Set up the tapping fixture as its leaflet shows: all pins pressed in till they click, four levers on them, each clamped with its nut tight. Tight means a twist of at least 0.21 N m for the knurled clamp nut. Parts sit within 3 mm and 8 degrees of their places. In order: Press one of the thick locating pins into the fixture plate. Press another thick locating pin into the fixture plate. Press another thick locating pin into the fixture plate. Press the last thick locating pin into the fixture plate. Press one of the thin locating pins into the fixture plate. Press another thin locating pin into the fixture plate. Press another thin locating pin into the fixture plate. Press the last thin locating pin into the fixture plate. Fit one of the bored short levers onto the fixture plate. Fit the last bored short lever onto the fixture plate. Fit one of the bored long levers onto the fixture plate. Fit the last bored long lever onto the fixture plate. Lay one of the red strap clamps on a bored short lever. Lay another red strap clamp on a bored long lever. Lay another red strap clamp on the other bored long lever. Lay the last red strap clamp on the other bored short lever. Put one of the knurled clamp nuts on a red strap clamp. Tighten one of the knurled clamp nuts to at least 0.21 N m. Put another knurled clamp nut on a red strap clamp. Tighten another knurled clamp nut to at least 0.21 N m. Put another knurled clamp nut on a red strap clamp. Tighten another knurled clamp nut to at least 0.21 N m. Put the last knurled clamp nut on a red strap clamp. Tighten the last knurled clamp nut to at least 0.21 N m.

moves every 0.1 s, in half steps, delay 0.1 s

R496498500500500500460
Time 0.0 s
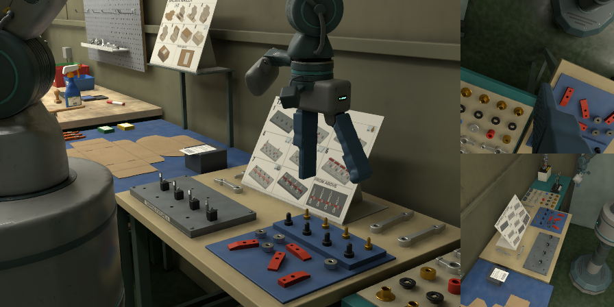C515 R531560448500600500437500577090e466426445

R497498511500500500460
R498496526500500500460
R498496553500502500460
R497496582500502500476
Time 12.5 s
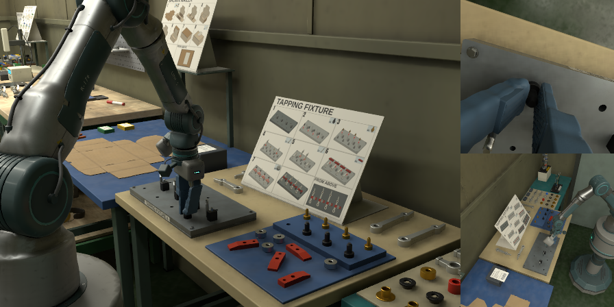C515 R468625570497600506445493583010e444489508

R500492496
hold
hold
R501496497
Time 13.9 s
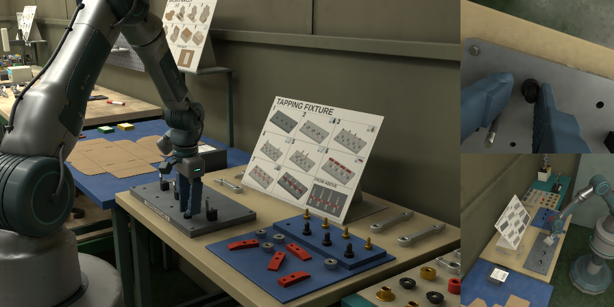C515 R468622570496600506445493583027e444488506

R542448481
R570474473
R593492466
R601496460
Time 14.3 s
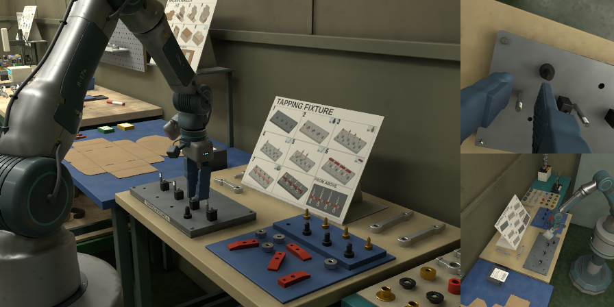C515 R476612567496600506445493583027e446484500

R604498458499500498500
R604500458
R604502458
R604502458
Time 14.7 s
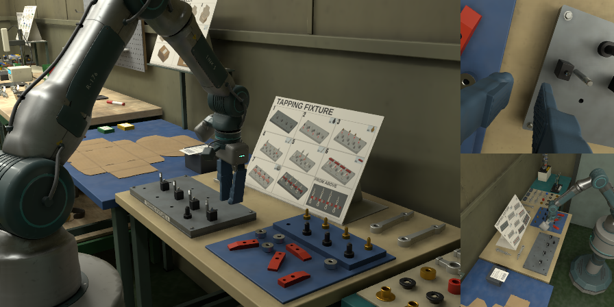C515 R498612559496600506445493583027e456486497

R602502459
R603502461498500496500
R602502459
R599502461
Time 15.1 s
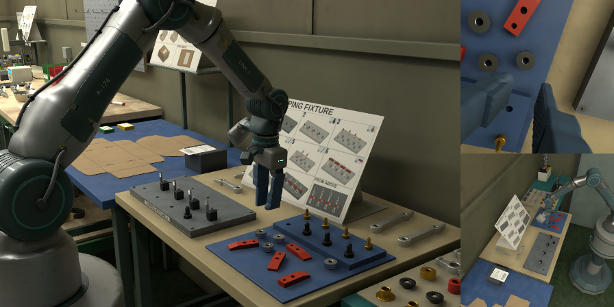C515 R520613550497600505445494583027e467491494

R582504467
R563506474
R541510483
R524514490
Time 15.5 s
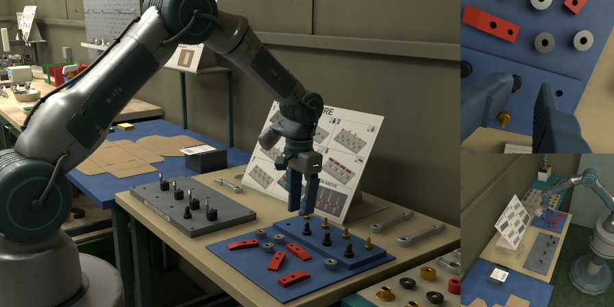C515 R538614544497600505445494583027e477497491

R511510495
hold
hold
hold
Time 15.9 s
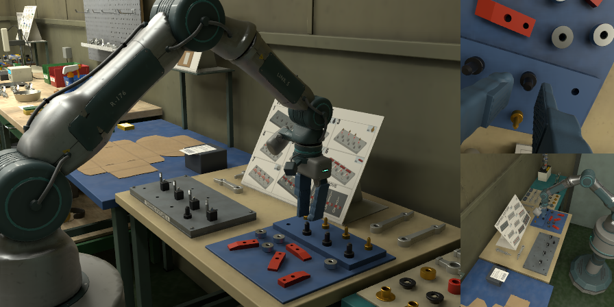C515 R542617542497600505445495583027e479499491

hold
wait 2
R498496501
hold
hold
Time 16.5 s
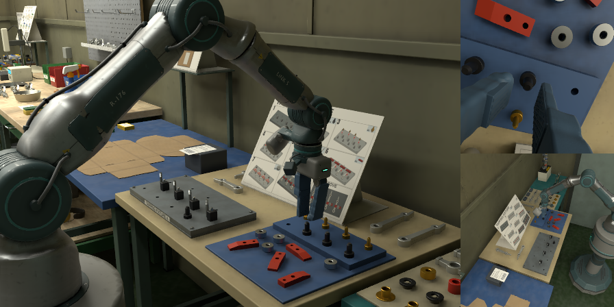C515 R542617542498600505445495583027e479499491

R497498499
hold
R498506496
R498522496
R499534494
R502536495
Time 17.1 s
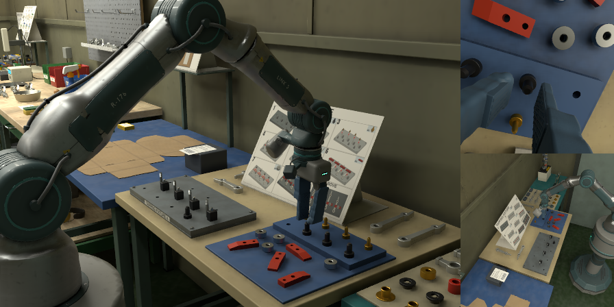C515 R541620542497600505445495583027e480500492

R502528495
R500516496
R499506498
hold
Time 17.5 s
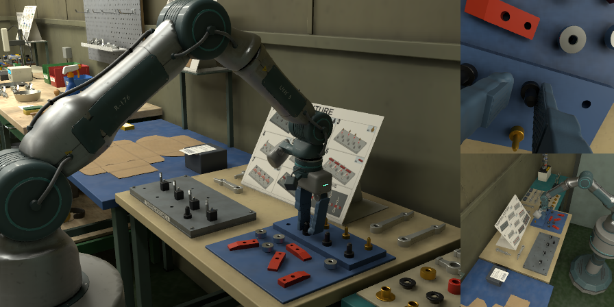C515 R542625541498600505445495583027e482503493

R499500498498500501500
R499500498498500501473
hold
hold
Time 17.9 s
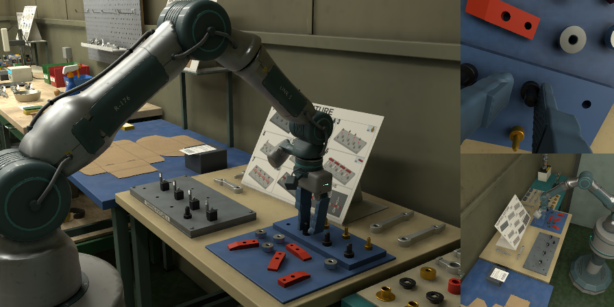C515 R542625541497600504445495583027e482504493

hold
hold
R496502497
hold
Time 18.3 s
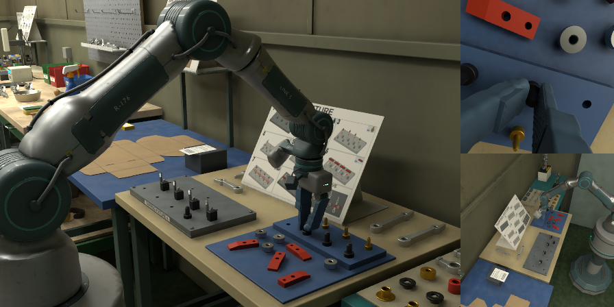C515 R542625541497600504445495583011e482504493

hold
R497486499
R494468501
R480450508
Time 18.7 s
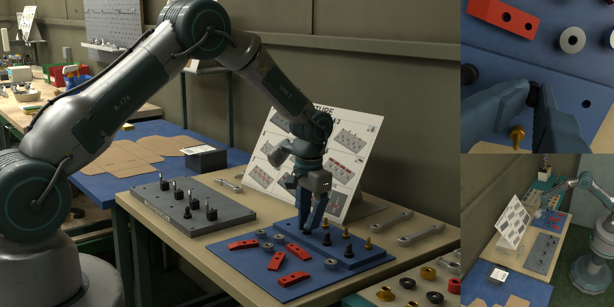C515 R542624541497600504445495583011e482503493

R460446518
R434456534
R414470546
R401476553
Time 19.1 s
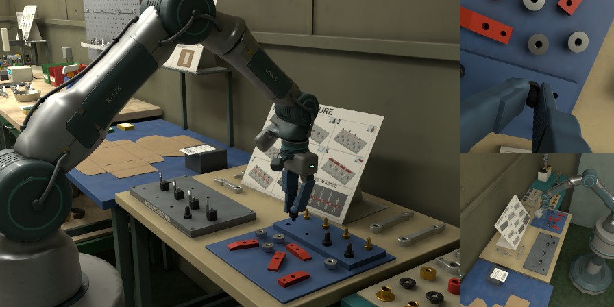C515 R532615547498600504445495583011e475497493

R399476554
R399476552
R399476554
R399478554
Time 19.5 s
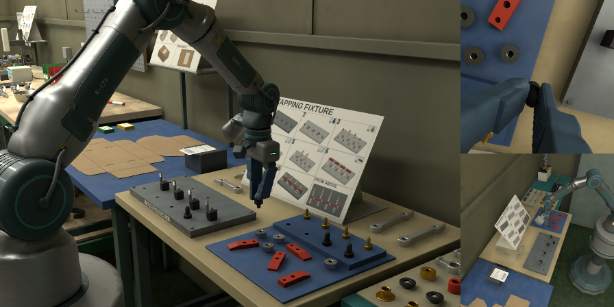C515 R511610558498600504445496583011e463490497

R399480554504500503500
R399484552
R399488552
R399494552
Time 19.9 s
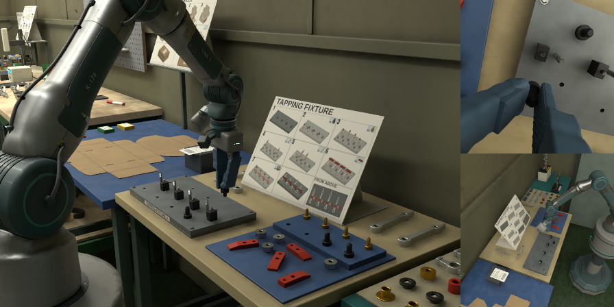C515 R490607570497600505445494583011e452487500

R399496554
R399496554
R400498551
R409504547
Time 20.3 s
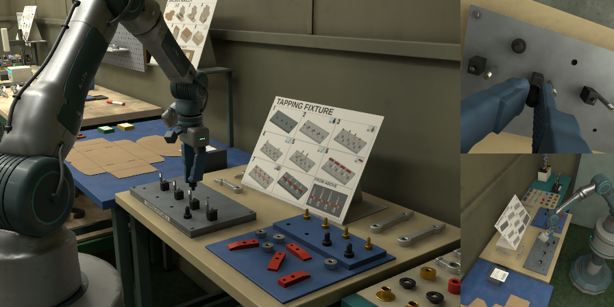C515 R466607583497600505445494583011e440487507

R425510538
R454520524
R480526508
R496518500
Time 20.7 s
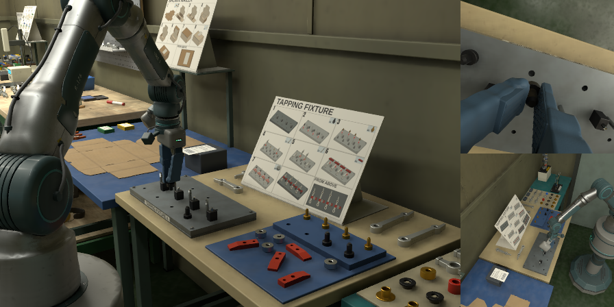C515 R455610589497600505445494583011e436489511

R499504498
hold
hold
hold
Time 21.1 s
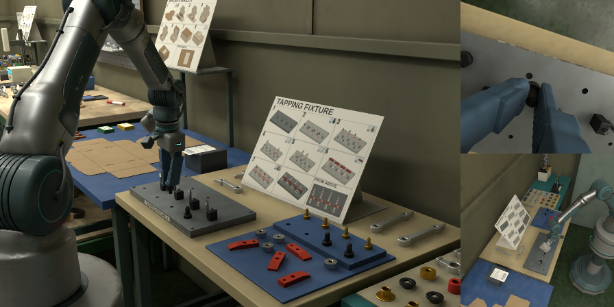C515 R455612589497600505445494583011e436490512

hold
R502498495
hold
R502496495
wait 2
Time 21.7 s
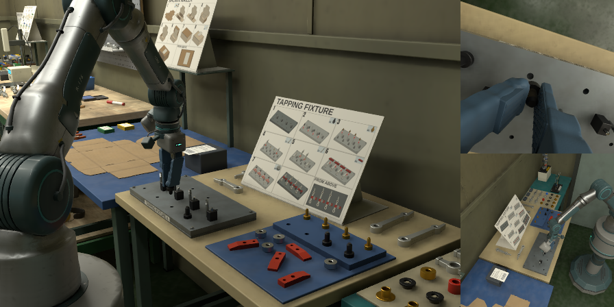C515 R456612589497600505445494583011e436490512

hold
R499508498
R499522498501500502500
R501538497503500501500
R501546497
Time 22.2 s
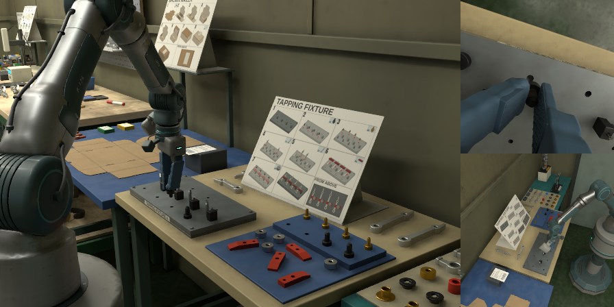C515 R456616589496600506445493583011e436491513

R500538496
R499524498
R499516498
R499520498
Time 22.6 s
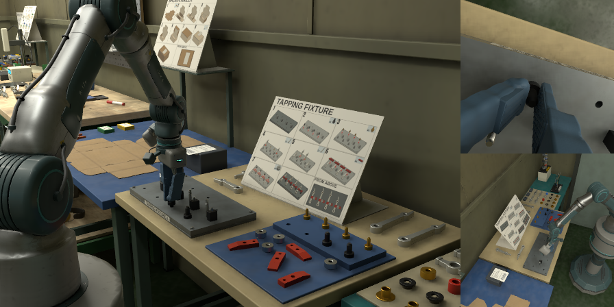C515 R456623589496600506445493583011e437495516

R499520498
R501524497
hold
hold
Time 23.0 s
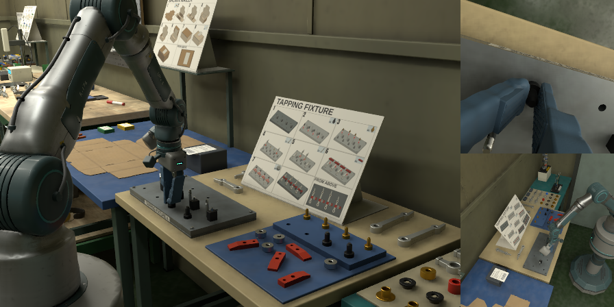C515 R456625589496600507445493583010e438496517

R499506498
R499496498
R499492498
hold
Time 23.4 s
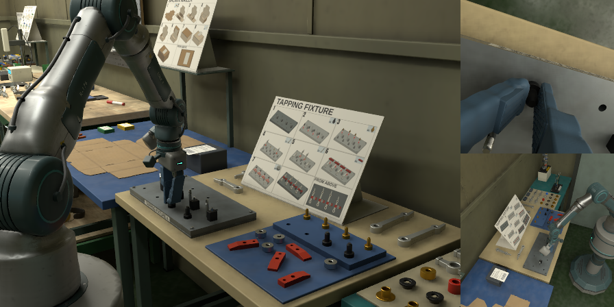C515 R456625589496600506445493583011e438496517

hold
R501496497
R501500497501500502516
hold
hold
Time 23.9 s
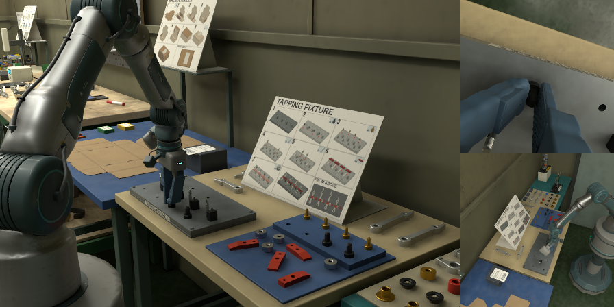C515 R456625589496600506445492583011e438496517

hold
hold
hold
R499486498
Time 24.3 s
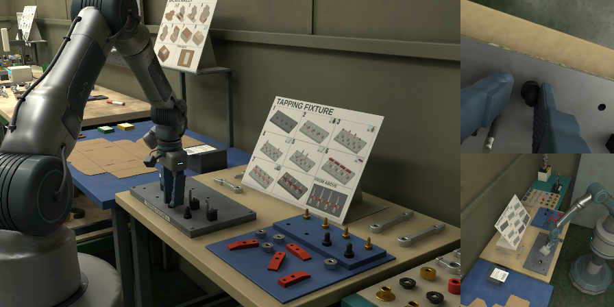C515 R456625589495600506445492583027e438496517

R499468498
R504444494
R513432486
R537448472
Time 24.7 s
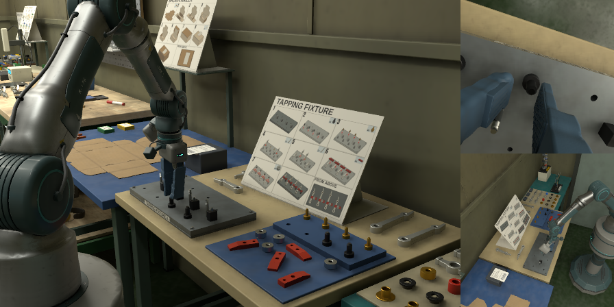C515 R456617589496600506445492583027e437493515

R561472457
R582490445499500498500
R591496440
R593498436
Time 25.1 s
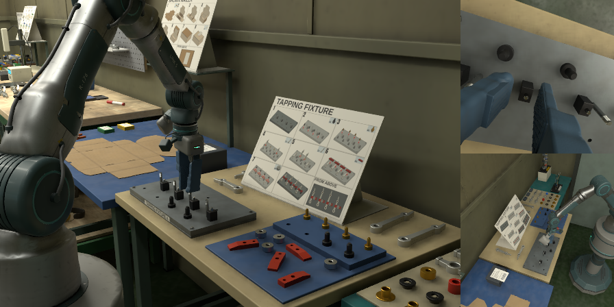C515 R470612580496600507445492583027e442488508

R593498436
R593498436
R593498436497500499500
R593498436
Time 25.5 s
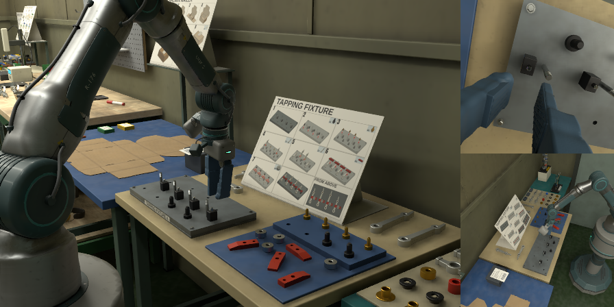C515 R490612567496600507445492583027e451487502

R593500436
R593500436
R594502438
R594502438
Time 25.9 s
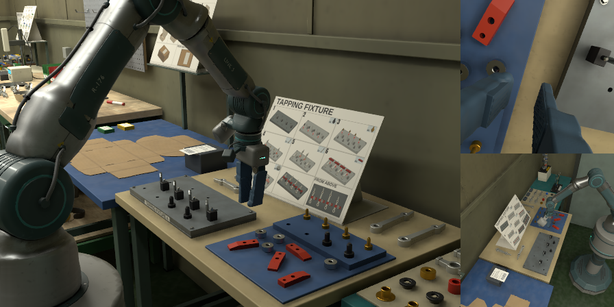C515 R510613554496600506445493583027e461488496

R593502436498500496500
R592500437
R592500439
R592502439
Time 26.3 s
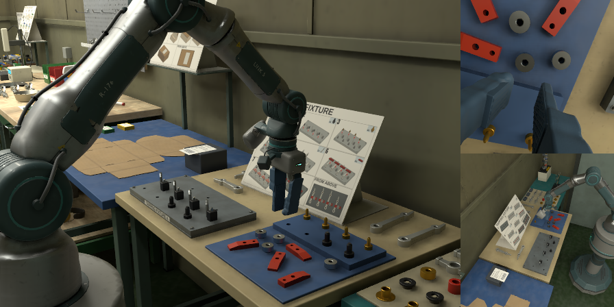C515 R529613542497600505445494583027e471491490

R589502441497500499500
R574502451
R555504463
R534510474
